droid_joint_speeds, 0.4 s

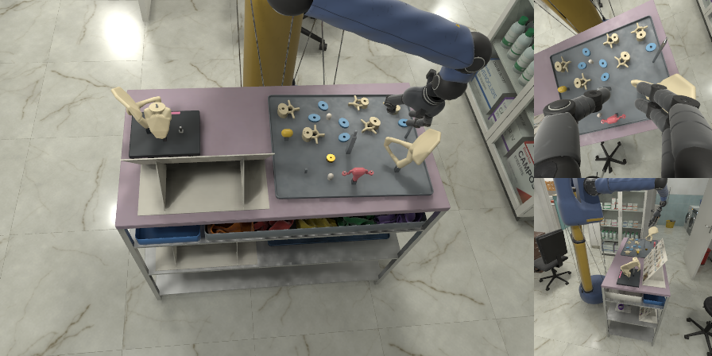R joints 99 45 -111 93 -80 28 106, 722 -298 1145, -34 21 -92, 83 53 -18, 42, tips 0 -33 176, 15 31 178, -15 31 178. Torso joints 938. Base. Camera 1033 -1204 2159, -34 38 -86, 66 75 6

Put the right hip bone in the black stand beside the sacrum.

[0.04, -0.55, -0.24, -0.66, -0.17, 0.21, 0.08, 0.73, 0.000, 0.000, 0.000, 0.000, 0.000, 0.000, 0.000, 0.000, 0.000, 0.004, 0.000, 0.000, 0.000]
